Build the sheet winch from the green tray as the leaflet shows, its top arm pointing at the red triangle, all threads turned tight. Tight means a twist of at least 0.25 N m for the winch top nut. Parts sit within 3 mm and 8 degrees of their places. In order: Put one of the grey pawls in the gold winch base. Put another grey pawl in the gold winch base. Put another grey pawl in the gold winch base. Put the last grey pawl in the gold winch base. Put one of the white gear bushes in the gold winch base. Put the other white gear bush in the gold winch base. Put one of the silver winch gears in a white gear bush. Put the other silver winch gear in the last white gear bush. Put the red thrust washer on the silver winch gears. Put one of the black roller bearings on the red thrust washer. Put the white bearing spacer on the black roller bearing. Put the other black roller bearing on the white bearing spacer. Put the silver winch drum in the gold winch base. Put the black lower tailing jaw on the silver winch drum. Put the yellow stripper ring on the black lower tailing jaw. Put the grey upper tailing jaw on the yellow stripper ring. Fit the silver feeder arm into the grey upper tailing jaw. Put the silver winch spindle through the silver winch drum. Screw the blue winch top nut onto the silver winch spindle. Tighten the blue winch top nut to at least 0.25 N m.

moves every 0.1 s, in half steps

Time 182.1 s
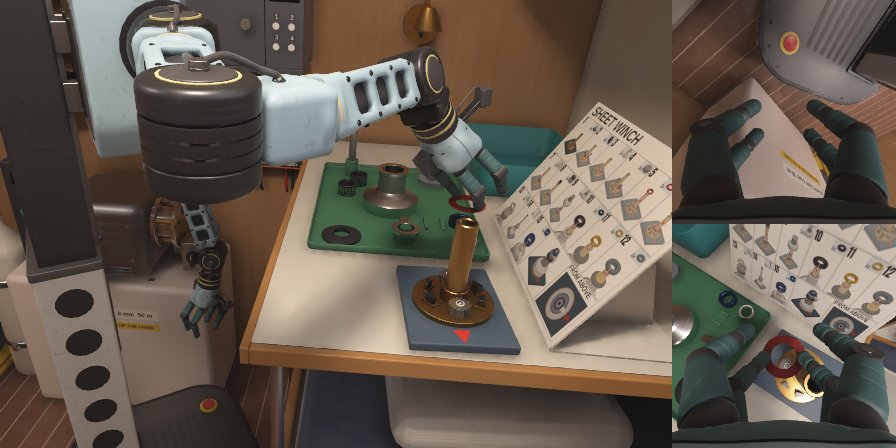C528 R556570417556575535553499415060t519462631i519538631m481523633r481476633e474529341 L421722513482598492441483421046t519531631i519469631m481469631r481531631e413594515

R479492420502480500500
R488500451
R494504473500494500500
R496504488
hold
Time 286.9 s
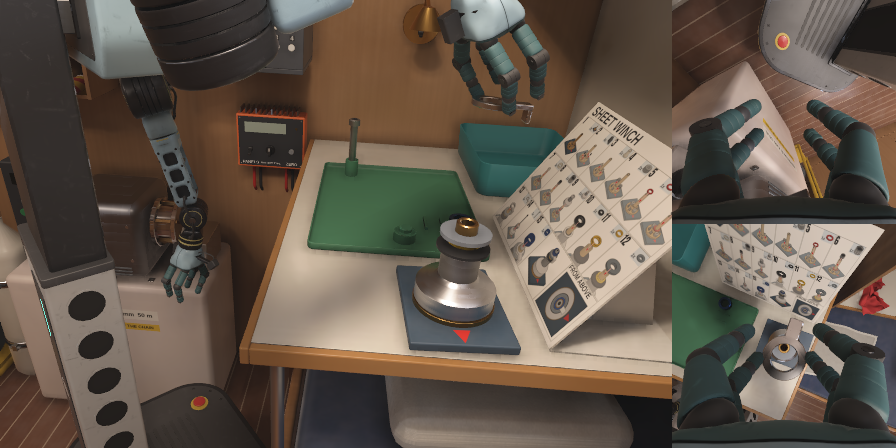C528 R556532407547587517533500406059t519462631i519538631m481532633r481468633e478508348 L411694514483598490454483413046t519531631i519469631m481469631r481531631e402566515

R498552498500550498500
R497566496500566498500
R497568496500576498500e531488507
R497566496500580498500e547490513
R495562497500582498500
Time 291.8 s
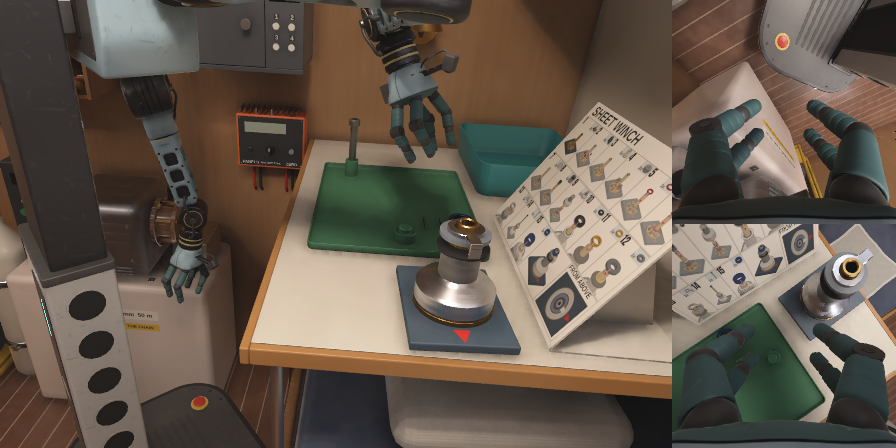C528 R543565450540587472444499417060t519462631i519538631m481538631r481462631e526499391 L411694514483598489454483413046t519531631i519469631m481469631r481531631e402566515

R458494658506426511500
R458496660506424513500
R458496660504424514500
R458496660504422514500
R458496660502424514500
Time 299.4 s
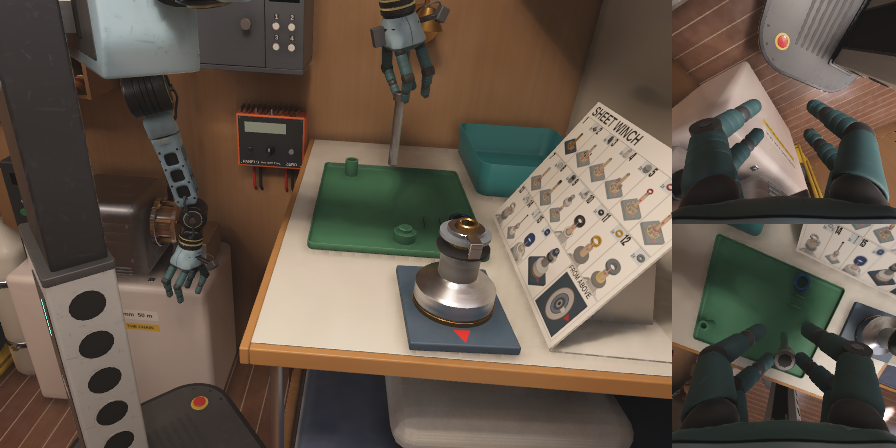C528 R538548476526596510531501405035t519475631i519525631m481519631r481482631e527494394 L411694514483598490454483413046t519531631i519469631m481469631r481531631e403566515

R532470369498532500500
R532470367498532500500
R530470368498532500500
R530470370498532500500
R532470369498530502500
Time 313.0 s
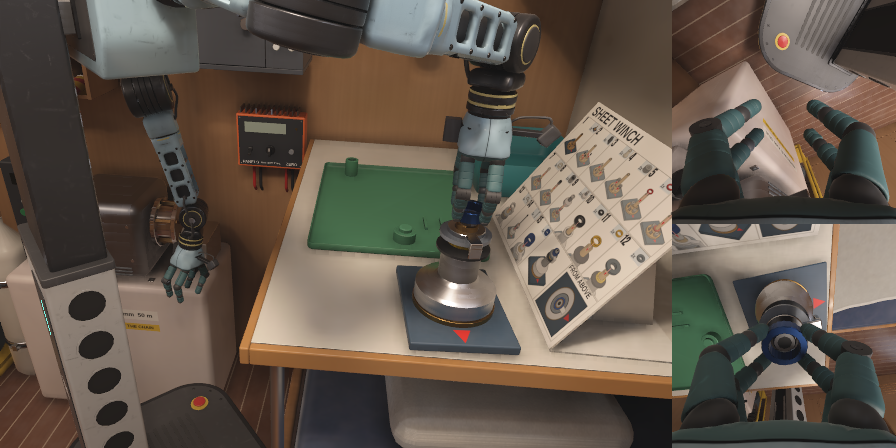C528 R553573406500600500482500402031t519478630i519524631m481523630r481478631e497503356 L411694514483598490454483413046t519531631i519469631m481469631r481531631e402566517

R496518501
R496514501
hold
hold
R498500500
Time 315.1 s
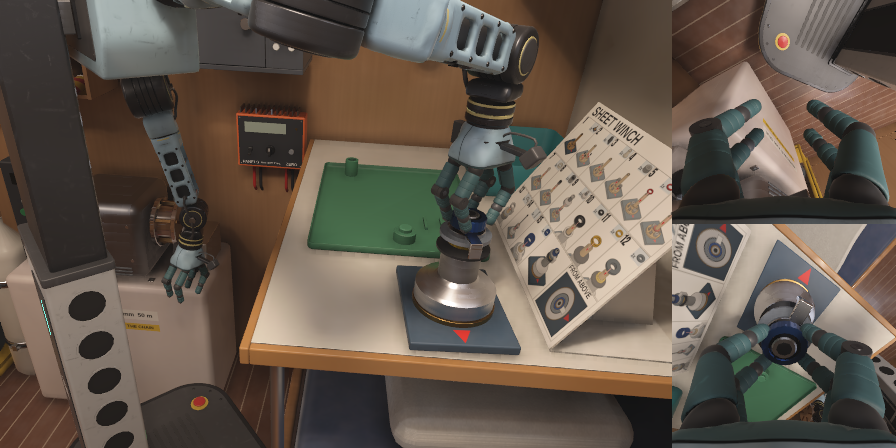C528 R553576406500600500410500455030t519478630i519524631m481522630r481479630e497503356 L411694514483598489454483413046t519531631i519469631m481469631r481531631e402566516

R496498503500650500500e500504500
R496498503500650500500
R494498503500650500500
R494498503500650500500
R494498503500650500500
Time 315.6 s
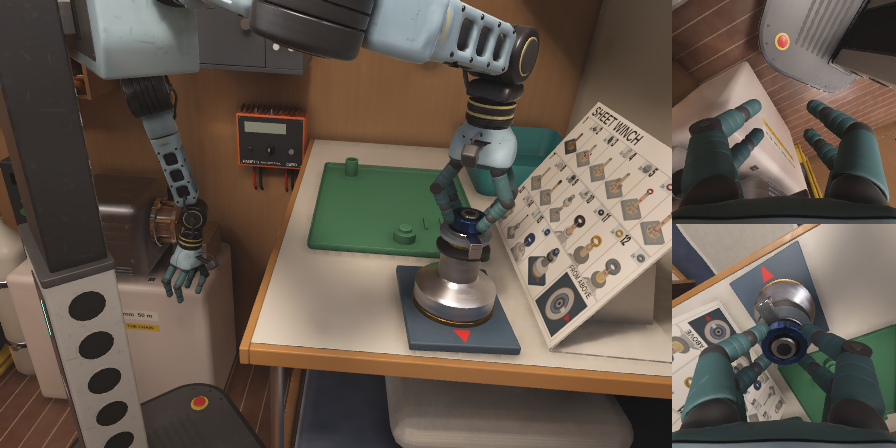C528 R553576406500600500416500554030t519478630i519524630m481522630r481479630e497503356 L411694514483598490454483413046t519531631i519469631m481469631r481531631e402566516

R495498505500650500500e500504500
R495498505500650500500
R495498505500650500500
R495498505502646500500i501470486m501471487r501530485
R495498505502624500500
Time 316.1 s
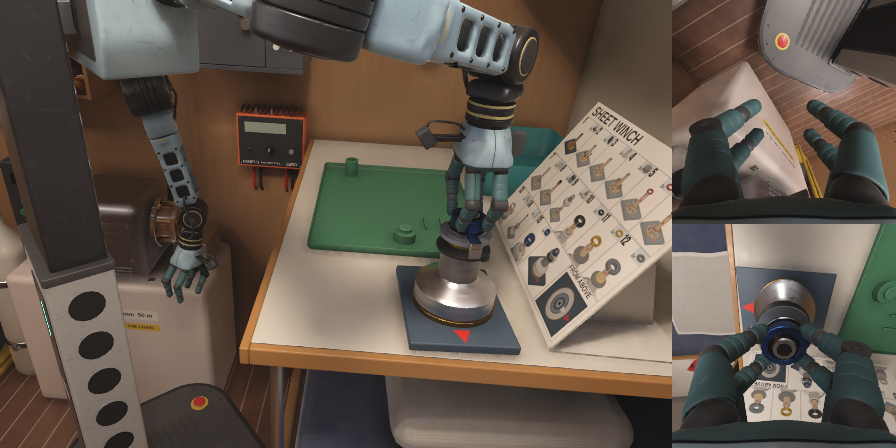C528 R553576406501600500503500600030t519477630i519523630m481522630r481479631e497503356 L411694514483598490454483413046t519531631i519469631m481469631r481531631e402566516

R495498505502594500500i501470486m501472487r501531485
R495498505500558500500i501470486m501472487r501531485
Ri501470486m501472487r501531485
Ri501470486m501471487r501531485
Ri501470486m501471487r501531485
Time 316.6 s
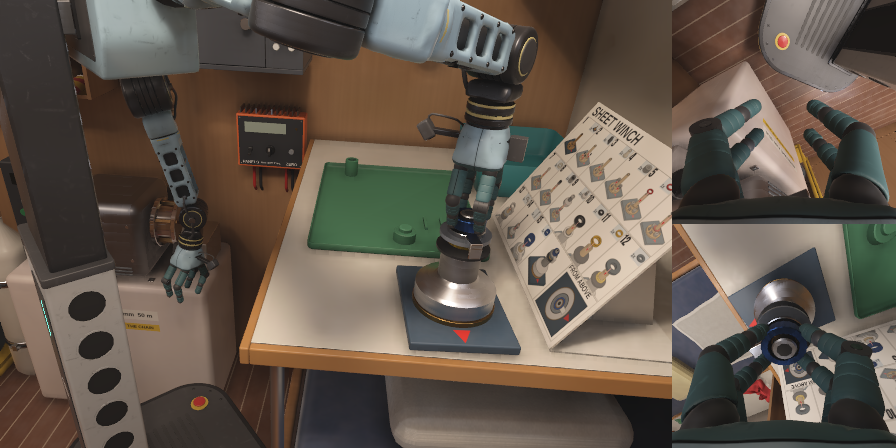C528 R553576406501600499544500590030t519477630i519523630m481522630r481478631e497503356 L411694514483598490454483413046t519531631i519469631m481469631r481531631e402566516

Ri501470486m501471487r501531485
Ri501470486m501471487r501531485
Rt500510497i501484495m501485495r501516494
Rt500499500i500500499m500500499r500500501
R495496505500494500500t500498500i500502500m500502500r500498500e498508500
R495496505500484500500t500496500i500504500m500504500r500497500
R495496505500466500500i500504500m500504500r500497499
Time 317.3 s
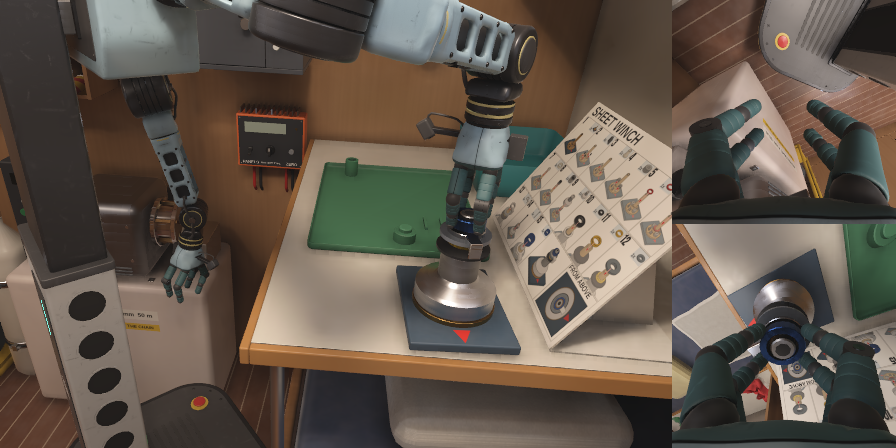C528 R553575406501600499540500592037t519473630i519526630m481525630r481474631e497504356 L411694514483598490454483413046t519531631i519469631m481469631r481531631e402566516

R496498503500444500500t500498500i500503500
R496498501500416500500t500499500
R498498500500388500500
R498498500500368500500
R496498501500358500500r500502500e500502500
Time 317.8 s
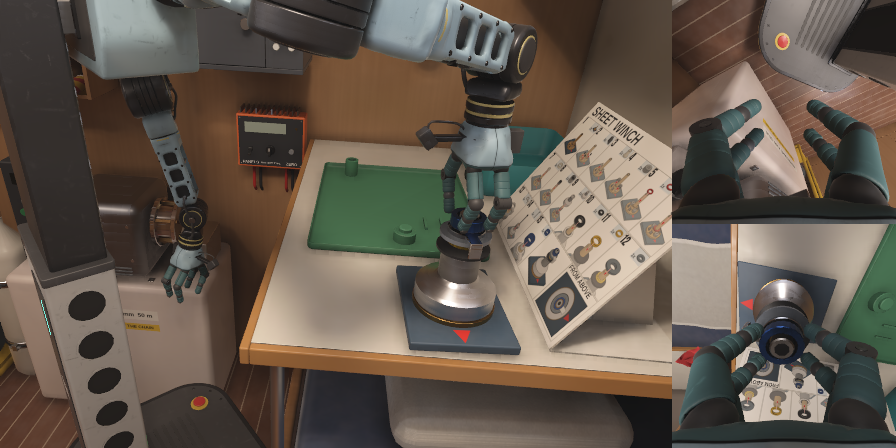C528 R553575407501600500483500599040t519472630i519528630m481527630r481472631e497503356 L411694514483598490454483413046t519531631i519469631m481469631r481531631e402566516

R496498501498354500500t500501500
R496498501498352500500r500501500
R496498501498352500500
R498498500500352500500e500502500
R498498500500350500500t499500500 Le503500493
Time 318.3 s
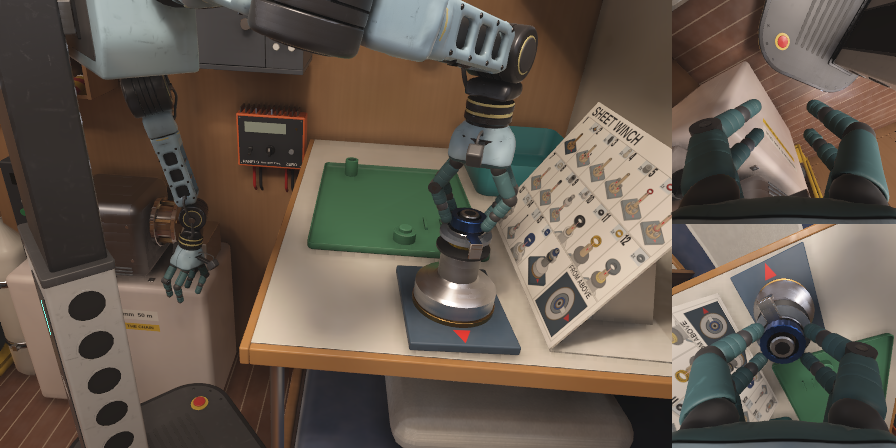C528 R553575406500600500407500537040t519472630i519528630m481527630r481473631e497503356 L411694514483598490454483413046t519531631i519469631m481469631r481531631e402566517

R498498500500350500500
R496498501498350500500m500501500r500498500
R496500501500352500500m500502500
R496498501500352500500t500499500e500502500
R498498500500352500500i500501500
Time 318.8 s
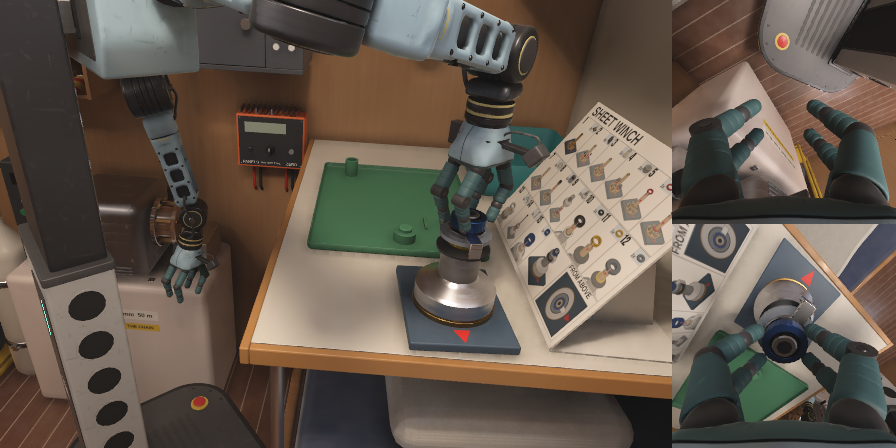C528 R553575407500600500421500439041t518472630i519529630m481528630r481471631e498503356 L411694514483598489454483413046t519531631i519469631m481469631r481531631e402566516

R498498500500352498500
R498498500500352498500
R496498501500350500500
R496498501500350500500e500502500
R496498501500350500500i500500501
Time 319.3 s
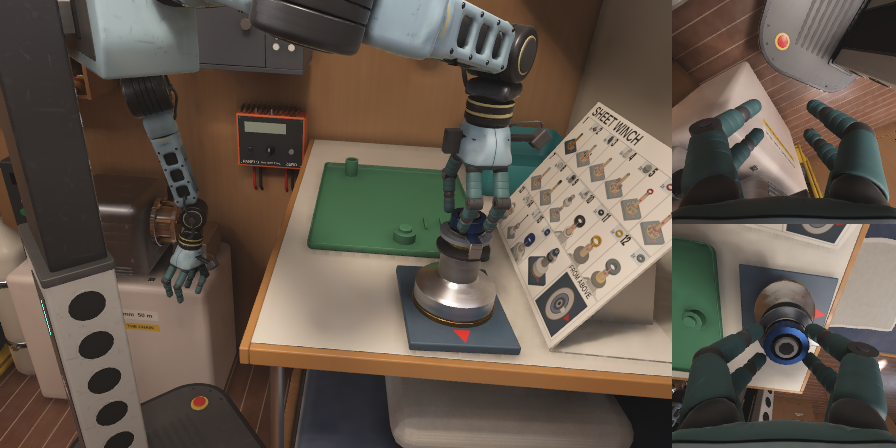C528 R553575407500600500523500403042t518471630i519530630m481529630r481471631e498503356 L411694514483598490454483413046t519531631i519469631m481469631r481531631e402566516

R498498500500352500500
R498500498500352500500
R498498500500352500500r500499500e500502500
R498498500500352500500m500500501
R496498501500352498500t500499501
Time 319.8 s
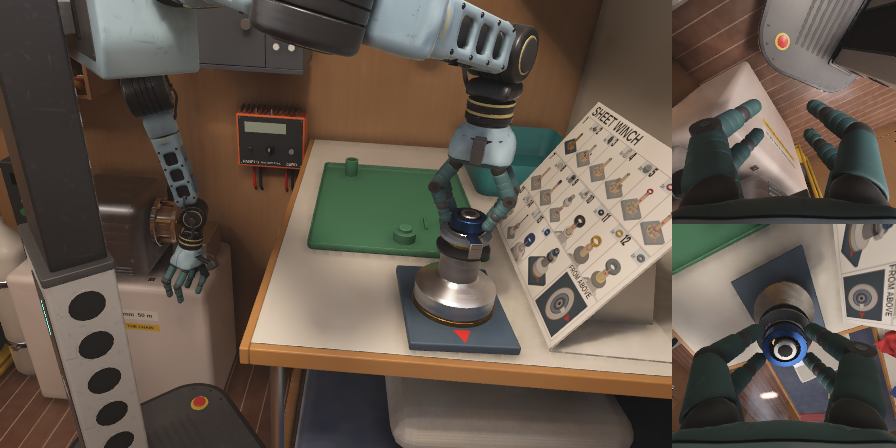C528 R553575407500600500595500470042t518471630i519530631m481529631r481471631e498503356 L411694514483598490454483413046t519531631i519469631m481469631r481531631e402566516

R496498501500350498500
R496498501498350500500
R498498500498376500500
R498500500498420500500m500501500e500504500
R498498500500460500500 Le503500493
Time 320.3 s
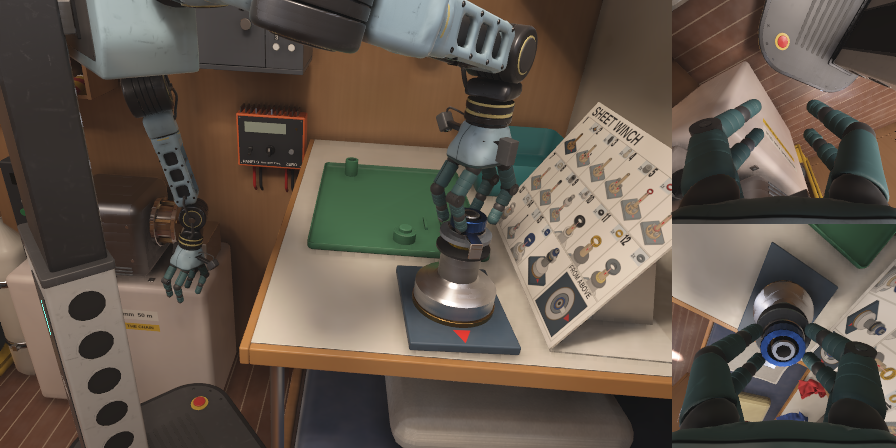C528 R553575407501600500586500551043t518470631i519530631m481530631r481470631e498502356 L411694514483598489454483413046t519531631i519469631m481469631r481531631e402566517

hold
hold
hold
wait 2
R496500501t500505500i500495500m500495500r500504501
R496500501500502500500
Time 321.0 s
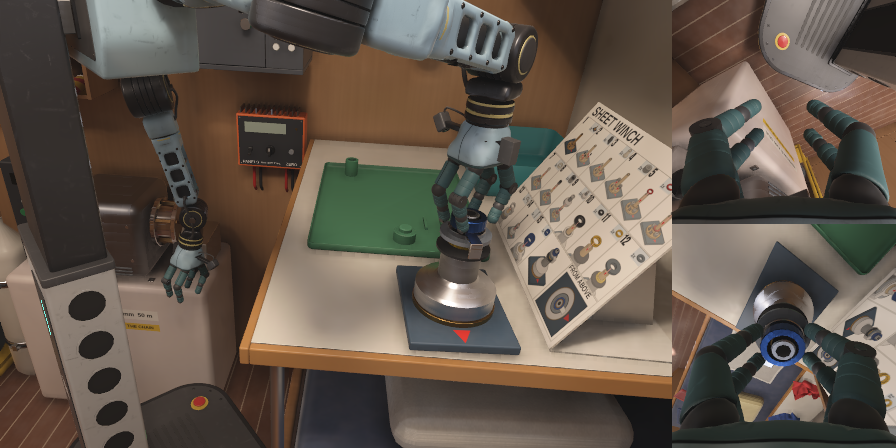C528 R553575407500600500584500554039t518472631i519528631m481529631r481471631e498503356 L411694514483598490454483413046t519531631i519469631m481469631r481531631e403566516

R496500501500512500500t500505500i500495500m500495500
R498500500500526500500t500504500i500495500m500494500r500499500
R498500500500546500500t500505499i500492498m500491498r500509498
R498500500500570500500t500511496i500484494m500482494r500519494
R496498501500598500500t500515494i500479492m500477491r500525491
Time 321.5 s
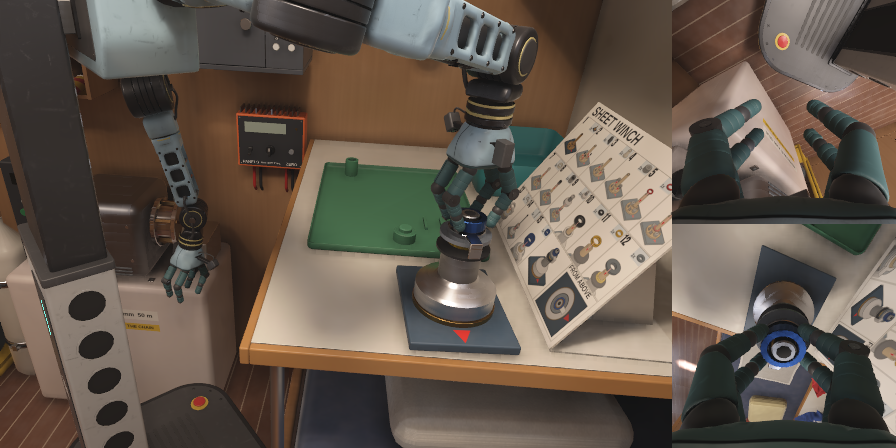C528 R553576407500600500596500528028t519478630i519521630m481524631r481474631e498503356 L411694514483598489454483413046t519531631i519469631m481469631r481531631e403566516

R496498501500622498500t500513495i500481493r500523492
R496498501500638498500t500514495i500479492m500475490r500526491e498504498
R496496501502644498500t500515494i500476490m500472488r500528489
R496496501502648500500t500517494i500473488m500469486r500531487
R494496501502648500500
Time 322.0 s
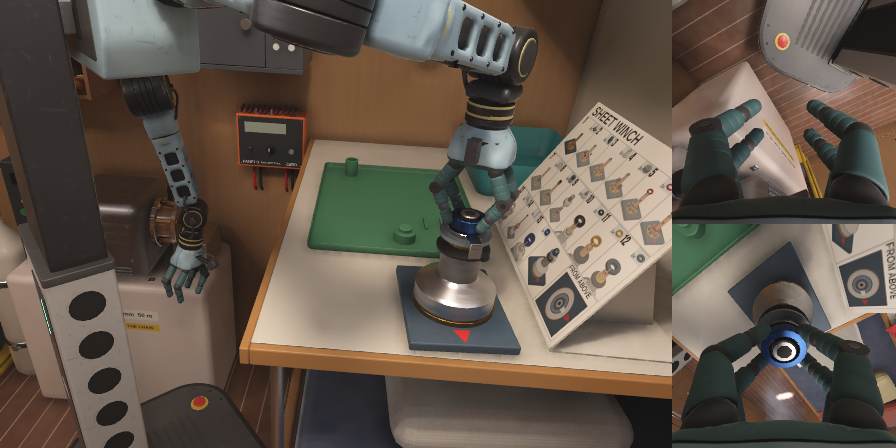C528 R553576406500600500578500438025t519480630i519521630m481524631r481475631e498503356 L411694514483598490454483413046t519531631i519469631m481469631r481531631e402566516

R494496501502650500500
R494496501500650500500e498504500
R494496503500650500500
R492496503500648500500
R492496503502648498500
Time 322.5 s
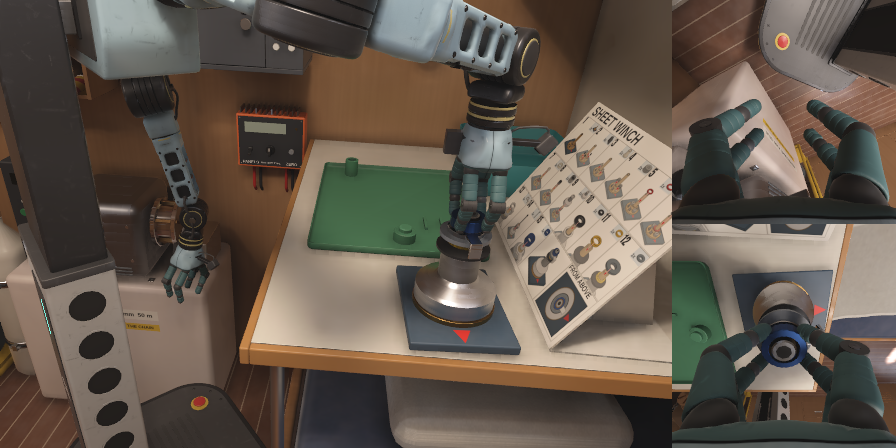C528 R553576406500600500486500401025t519480630i519521630m481524631r481476631e498503356 L411694514483598490454483413046t519531631i519469631m481469631r481531631e402566516

R493496505502648498500
R493496505502648498500e498506500
R493496505500650500500e500506500
R493496507500650500500e500506500
R495496507502650500500
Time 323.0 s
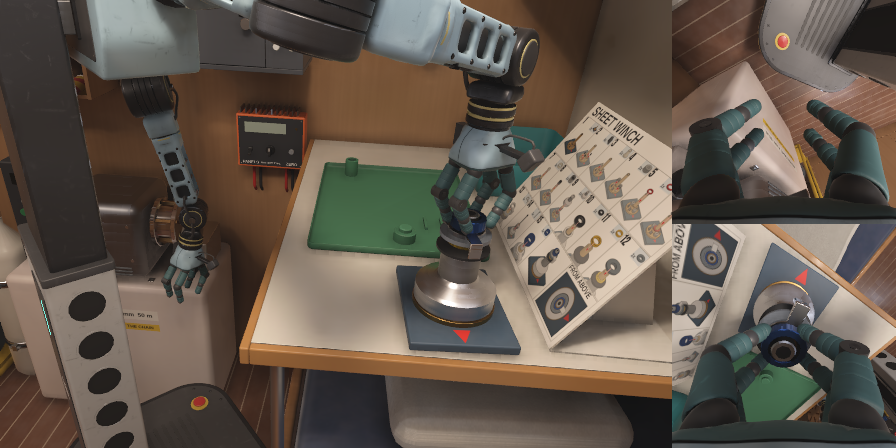C528 R553576405500600500408500462025t519480630i519521630m481524631r481475631e497503356 L411694514483598490454483413046t519531631i519469631m481469631r481531631e402566516

R495496507502648498500
R495496509502648498500
R495496509500648500500
R497496509500648500500e502504502
R499496508500648500500
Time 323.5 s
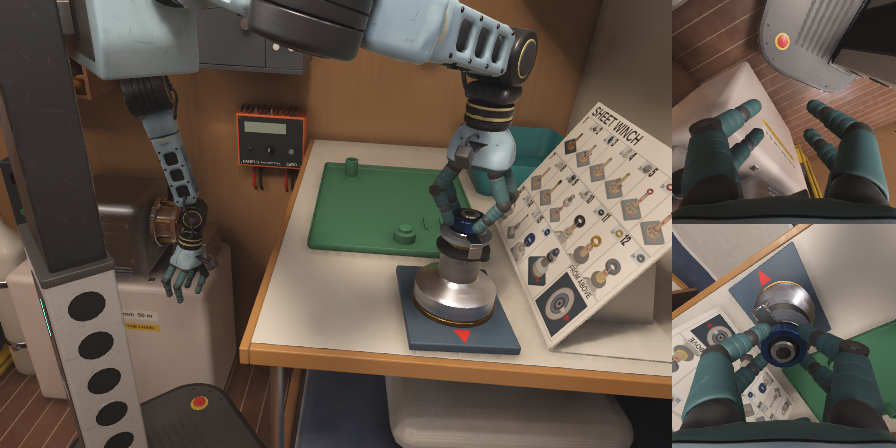C528 R552576406500600500420500560025t519479630i519521630m481524631r481475631e497503356 L411694514483598490454483413046t519531631i519469631m481469631r481531631e402566516

R499496508500648498500
R499496506502648498500
R499496506502650498500
R501496506502650500500e500504500
R501496506502642500500 Le501500492
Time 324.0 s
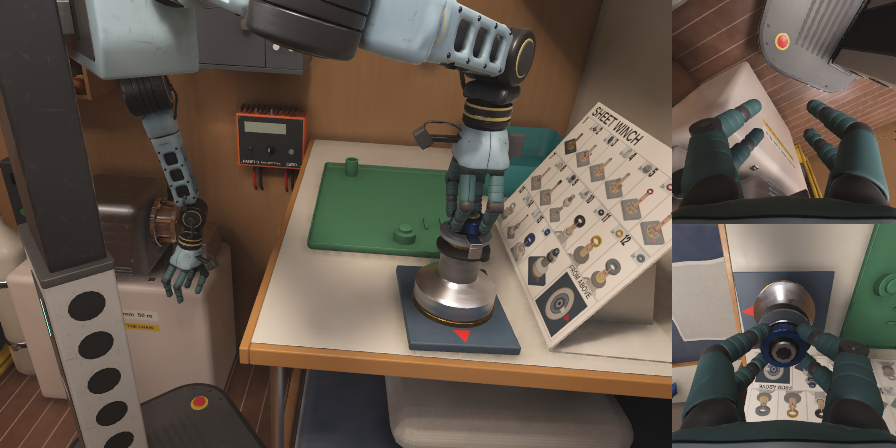C528 R552576406501600500511500599025t519479630i519520630m481524631r481475631e497503356 L411694514483598490454483413046t519531631i519469631m481469631r481531631e402566517

R501496504500602500500
R501496504500558500500
hold
hold
hold
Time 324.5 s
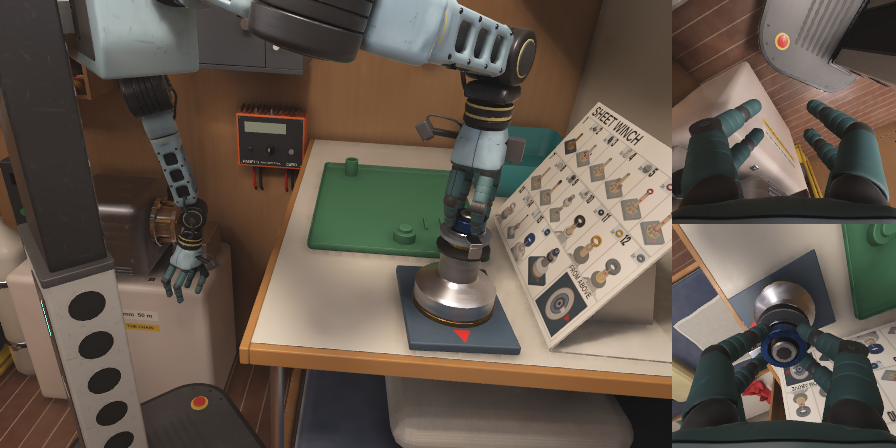C528 R552576406500600500545500590025t519479630i519520630m481524631r481475631e497504356 L411694514483598490454483413046t519531631i519469631m481469631r481531631e402566516

hold
Rt499516494i501474488m501469486r501531487
Rt499508497i501486495m501483494r501516495
Rt501500500i500499500m500501500r500500499
R500494502500492500500t500498500i500502500m500502500r500498500
R500494502500482500500t500497500i500504500m500504500r500497500
R500496502500464500500t499495500i500507500m500505500r500496500
R498496500500442498500t499494500i500508500m500505500r500496500
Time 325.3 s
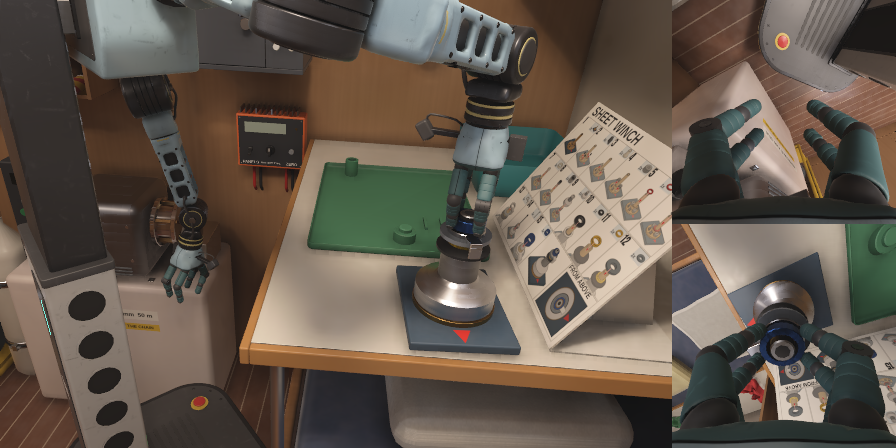C528 R553576407500600500534500594036t519474630i519526630m481528631r481470631e498504356 L411694514483598490454483413046t519531631i519469631m481469631r481531631e402566516

R498498500500416500500t499494501i500506501m500503500
R496498501500388500500t499495501r500501500
R496498501500368500500t500498500e498502500
R496498501500358500500t500501500
R496498501500354500500r500501500
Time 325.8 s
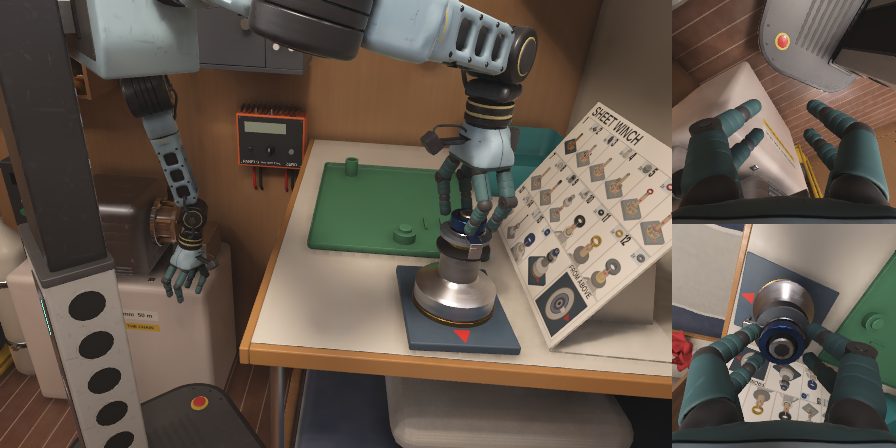C528 R553576407500600500454500589045t519469631i519530631m481530631r481470631e497504356 L411694514483598490454483413046t519531631i519469631m481469631r481531631e402566516

R498498500500352500500
R498498500500352500500e500502500
R498498500500350500500
R496498501498350498500
R496498501500350498500
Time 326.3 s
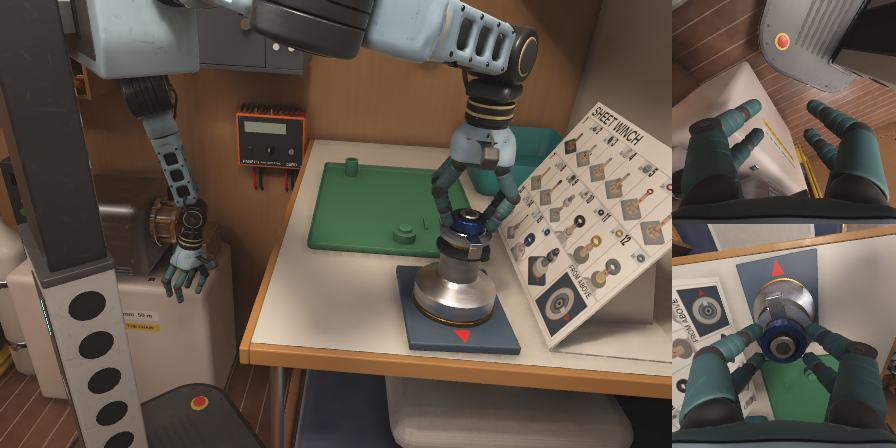C528 R553576407500600500400500506044t519470631i519530631m481530631r481470631e498503356 L411694514483598489454483413046t519531631i519469631m481469631r481531631e402566516

R496498501500352498500
R496498501500352500500e500502500
R498498500498352500500
R498498500498352500500
R498498500500352500500
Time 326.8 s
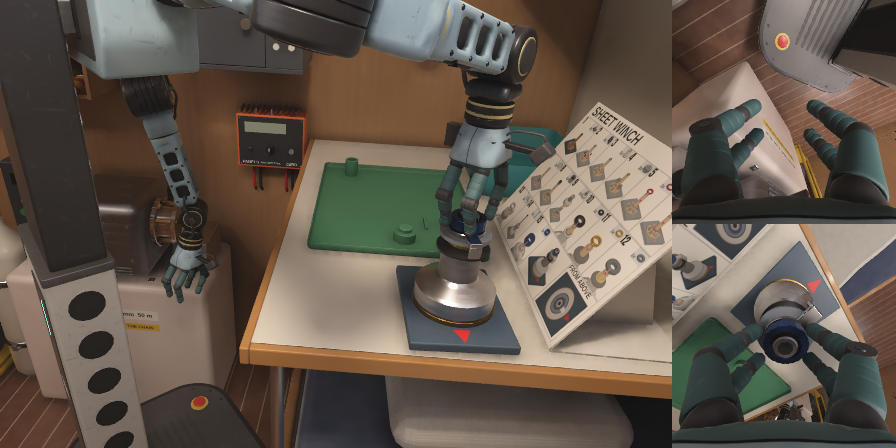C528 R553576407500600500444500417044t519470631i519530631m481530631r481470631e498503356 L411694514483598489454483413046t519531631i519469631m481469631r481531631e402566516

R496498501500352500500
R496498499500350500500e498504498
R496498499500350500500
R498498500500350500500
R498500500500352500500
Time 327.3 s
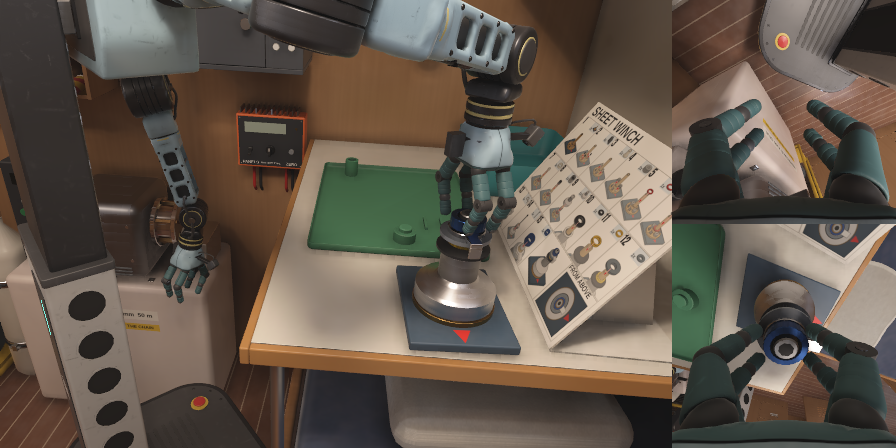C528 R553576407500600500543500410044t519470631i519531631m481530631r481470631e498503356 L411694514483598490454483413046t519531631i519469631m481469631r481531631e402566516

R498498500500352500500
R496498501500352500500e498502498
R496498501500352500500 Le503500493
R496498501500352500500
R498498500500350500500
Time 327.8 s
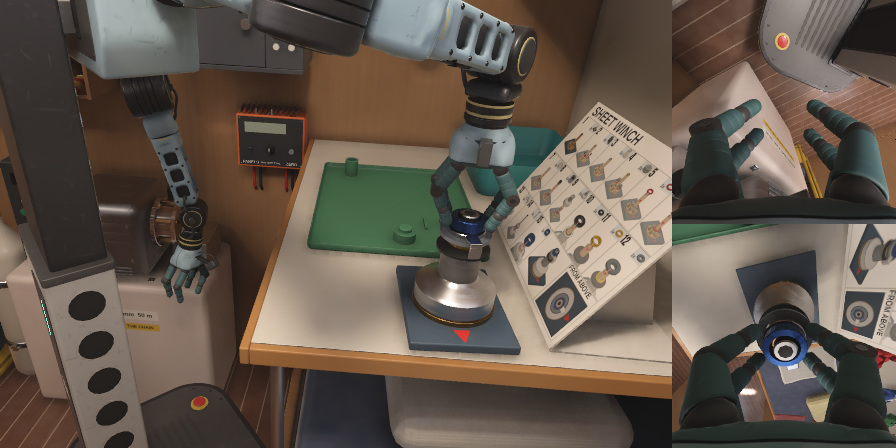C528 R553576407500600500600500491044t519470631i519531631m481530631r481470631e498503356 L411694514483598490454483413046t519531631i519469631m481469631r481531631e402566516

R498498500500350500500
R498498500500376500500
R498498500500420500500
hold
hold
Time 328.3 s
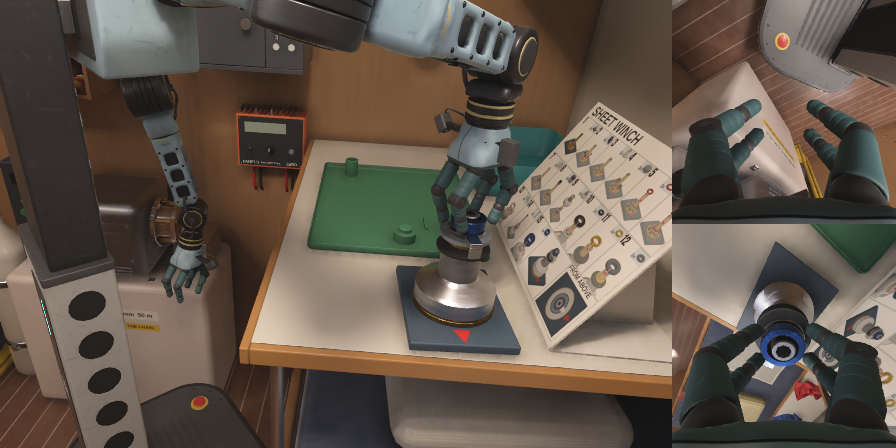C528 R553576407500600500584500554044t519470631i519531631m481530631r481470631e498502356 L411694514483598490454483413046t519531631i519469631m481469631r481531631e403566516

hold
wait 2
R496500501t500505500i500495500m500495500r500505500
hold
R496500501500510498500i500495500
R498500500500524498500t500504500i500495500m500496500r500499500
